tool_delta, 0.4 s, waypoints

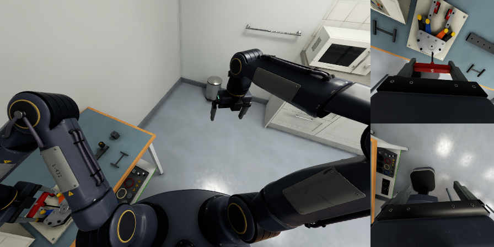R 173 404 361, 0 100 0, 100 0 8, 110. L -562 594 70, -1 100 0, 12 0 99, 83. Base. Camera 774, 0 78 63, 100 0 0

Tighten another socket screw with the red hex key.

R500500500 L499487499500500400490
